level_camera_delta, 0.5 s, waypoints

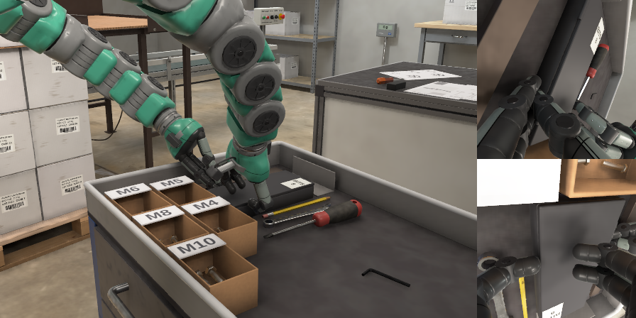R 12 382 875, -5 88 48, -61 -41 68, 30, tips 0 -24 130, 12 23 131, -12 23 131. L -33 367 955, 71 59 -38, 55 -80 -21, 0, tips 0 -23 143, 12 -26 158, -12 -26 158. Camera 1224, 0 33 94, 100 0 0

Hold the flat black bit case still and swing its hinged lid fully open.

R496489505500500500499t500501500i500500500m500500500 L500502499t500486490i500511499m500511499
